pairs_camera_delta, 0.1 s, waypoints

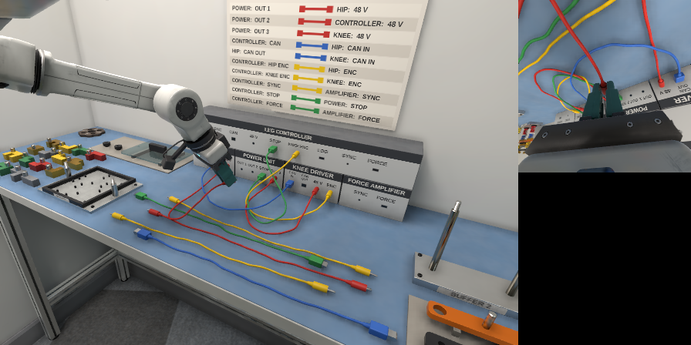R -78 15 725, 36 66 66, -62 -36 70, 12. Base. Camera 407, 4 -90 -44

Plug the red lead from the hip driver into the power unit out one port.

position x=-3 y=-19 z=+70 rotation rx=+0.5 ry=-10.9 rz=-4.8 grip=-12 | base forward=+0 left=+0 turn_left=+0.0
